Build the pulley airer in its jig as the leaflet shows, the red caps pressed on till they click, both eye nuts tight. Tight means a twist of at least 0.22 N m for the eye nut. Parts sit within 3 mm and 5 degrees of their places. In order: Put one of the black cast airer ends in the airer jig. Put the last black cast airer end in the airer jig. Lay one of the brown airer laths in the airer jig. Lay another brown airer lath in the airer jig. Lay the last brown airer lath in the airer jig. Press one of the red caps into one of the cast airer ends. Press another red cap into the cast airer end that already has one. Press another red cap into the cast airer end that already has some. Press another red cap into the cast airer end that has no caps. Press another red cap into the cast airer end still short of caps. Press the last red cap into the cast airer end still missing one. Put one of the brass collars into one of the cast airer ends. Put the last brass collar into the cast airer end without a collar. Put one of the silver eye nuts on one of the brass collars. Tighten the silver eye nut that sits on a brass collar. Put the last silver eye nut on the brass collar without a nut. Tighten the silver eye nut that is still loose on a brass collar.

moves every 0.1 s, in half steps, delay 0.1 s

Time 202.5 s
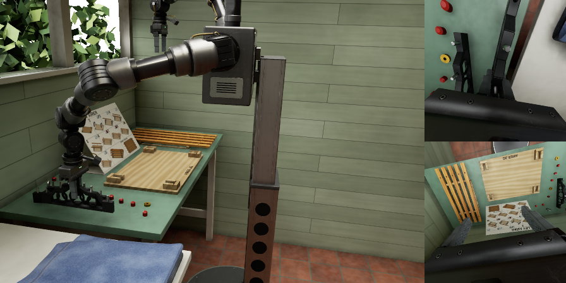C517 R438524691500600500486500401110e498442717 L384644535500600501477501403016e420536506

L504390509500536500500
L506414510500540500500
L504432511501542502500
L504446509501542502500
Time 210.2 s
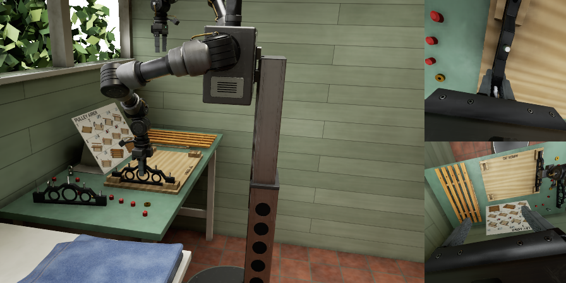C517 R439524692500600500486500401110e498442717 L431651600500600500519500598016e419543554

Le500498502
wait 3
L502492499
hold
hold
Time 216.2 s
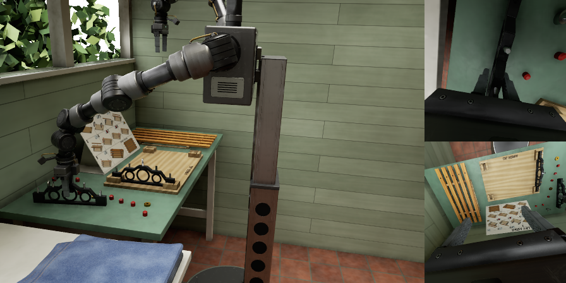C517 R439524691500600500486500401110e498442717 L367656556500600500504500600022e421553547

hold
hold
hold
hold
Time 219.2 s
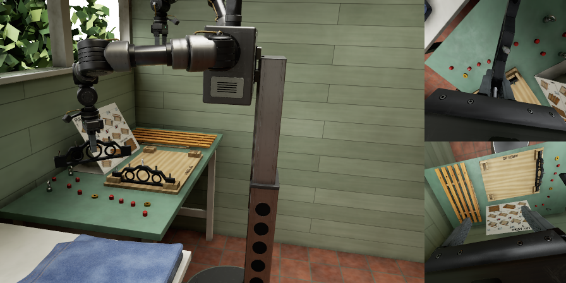C517 R439524691500600500486500401110e498442717 L390614567503600502452500588016e415521517

hold
B499500496
B498500488
B496500478
B494500468
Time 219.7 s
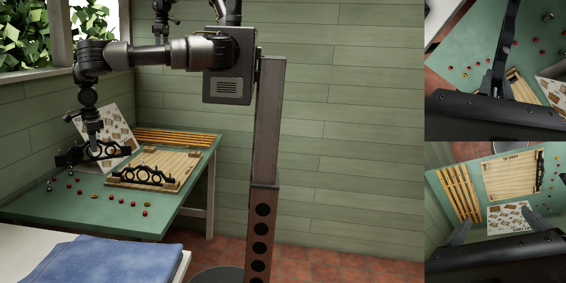C517 R441524693500600500484500401110e500442718 L390614570503600502454500589016e414521518

R507500506 L505490505 B492500459
B491500451
L505490505 B489501444
R506498499 B487501435
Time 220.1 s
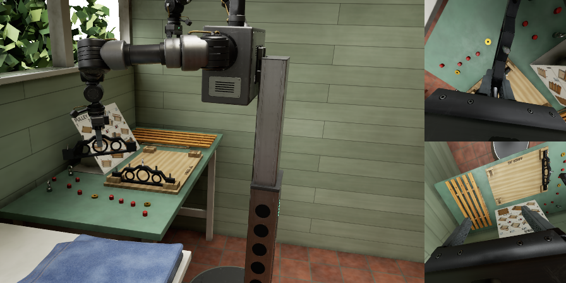C517 R457525704500600500472500404110e516442720 L391614588503600501465500594016e409521532

B486501430
B486501427
R506498499 B485501421
L502492500 B484501417
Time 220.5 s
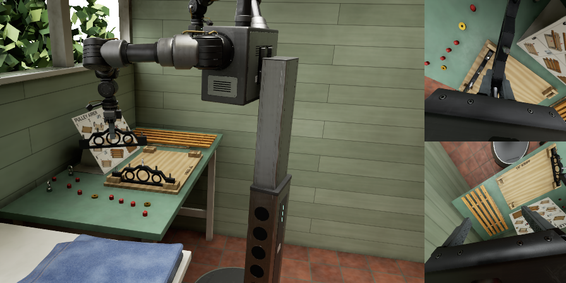C517 R486524716500600500453500412110e546442720 L398614616504600500485500599016e404521557

B484501416
R506500499 B484501416
B484501415
R503498497 B484501416
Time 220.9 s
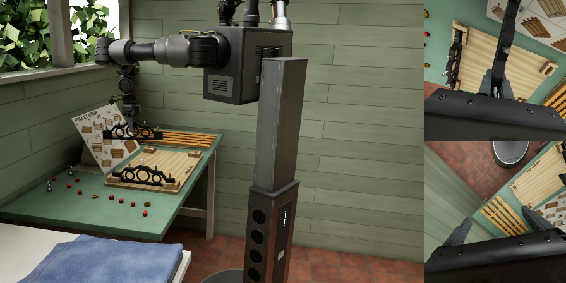C517 R523525722500600500433500426110e582442712 L413614647504600500509500600016e405521588

B485501419
B486501424
B486501427
B488501436
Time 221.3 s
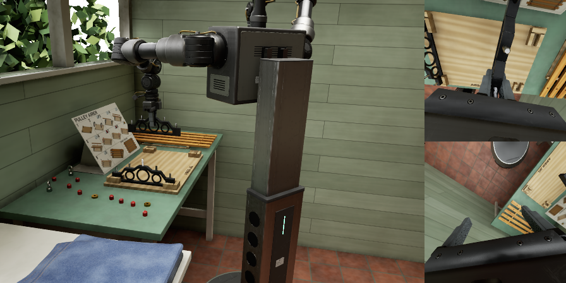C517 R559524720500600500418500443110e614442696 L434614672503600499532500595016e412521617

B489501441
R499498498 B490501450
L499492498 B492501458
B494501466
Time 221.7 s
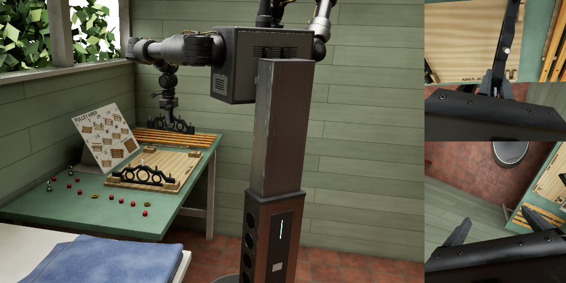C517 R582524713500600500410500457110e635442680 L452614686503600498547500588016e422521636

R499500498 B495501475
L499494498 B497501485
R497500497 L497494495
hold
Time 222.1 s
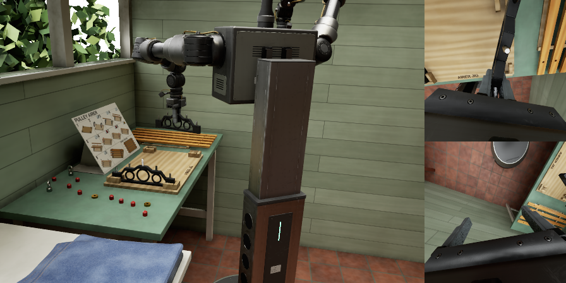C517 R591524710500600500407500463110e642442671 L459614691503600498552500585016e427521644

hold
L500492500
hold
hold
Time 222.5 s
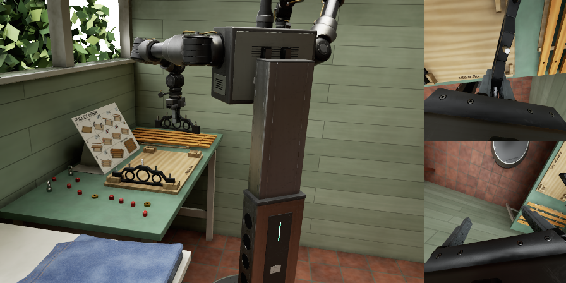C517 R590524710500600500407500463110e642442672 L458614691503600498552500585016e427521644

L496508509500494500500 B500500500
L487528522500486500500
L478552534499476498500
L476566542499472498500
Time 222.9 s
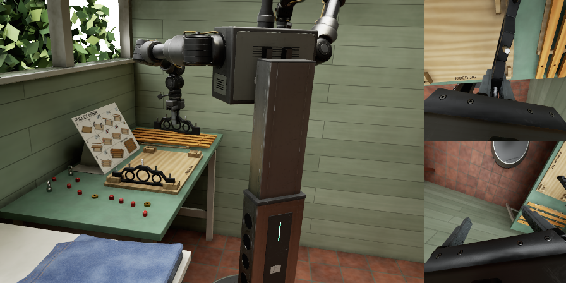C517 R591524710500600500407500463110e642442672 L457618693503600498547500588016e428523645

L476574542500468498500
L483574537500468500500
L489566528500470500500
L495552521500476500500
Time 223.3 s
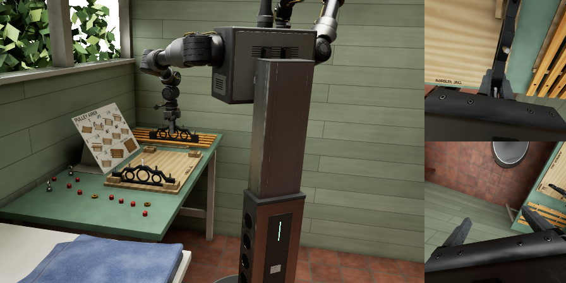C517 R590525710500600500407500463110e642442672 L453633701506600498528500596016e435534649

L497532512
L499516506
L500504502
hold
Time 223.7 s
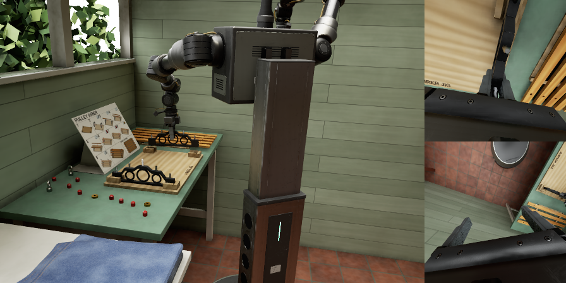C517 R590524710500600500407500463110e642442672 L452641704506600499520500598016e442541651

L502494499
L502494499
hold
hold
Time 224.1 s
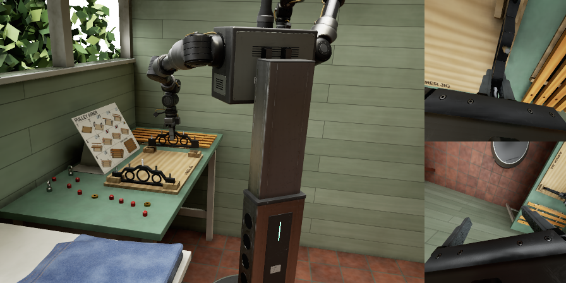C517 R590524710500600500407500463110e642442672 L452641704506600499520500598016e443542651

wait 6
L500492498500498500500
L499496496
L499502496502498500500
L499504496
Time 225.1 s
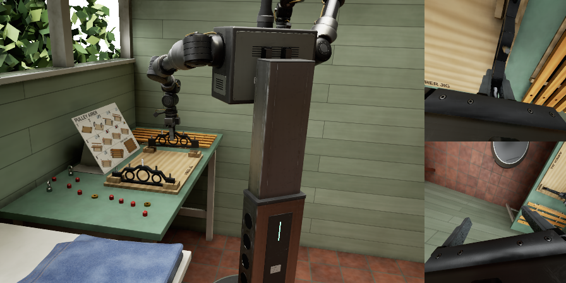C517 R590524710500600500407500463110e642442672 L452642703506600498519500598016e443542651

L500504498
L500504498
L502506499
L502506499
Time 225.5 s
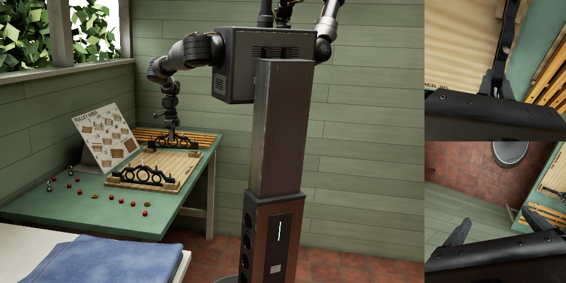C517 R590524710500600500407500463110e642442672 L452644703506600499519499598016e443543651

L498502500
L492498498
L489496502
L487496501
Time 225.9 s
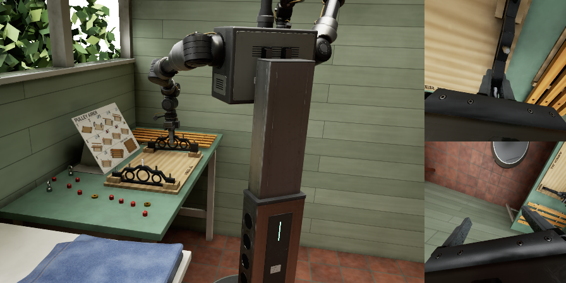C517 R590524710500600500407500463110e642442672 L451646703506600499519499598016e444545651

L491498502500498500500
L496500501500498502500
L498504500501498504500
L499506498501500506500
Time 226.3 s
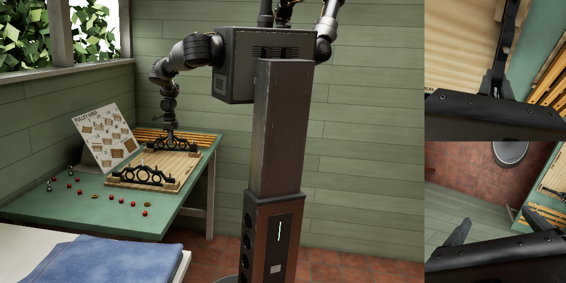C517 R590524710500600500407500463110e642442672 L450647704506600499519500598016e445546651

L501506496501500506500
L503504497501500504500
L503504497501500504500
L505504497
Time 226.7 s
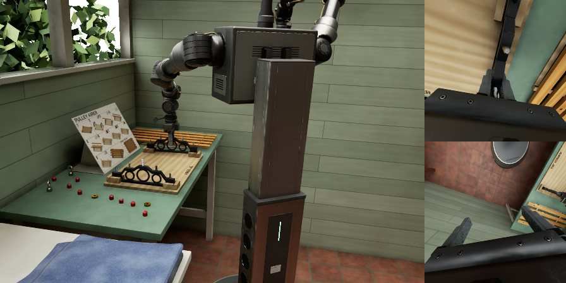C517 R590524710500600500407500463110e642442672 L450650704502600500519500598016e446547651

L507504497499500504500
L506502499
L504496499
hold
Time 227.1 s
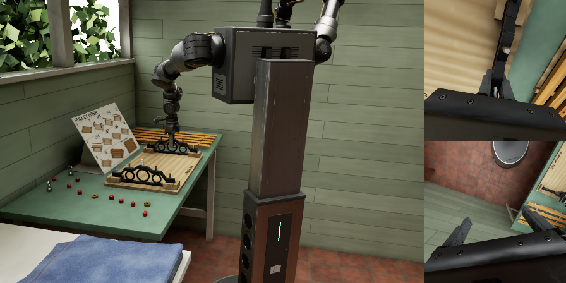C517 R590524710500600500407500463110e642442672 L451652703500600500519500598016e448548652

hold
L504500499502500500524
hold
hold
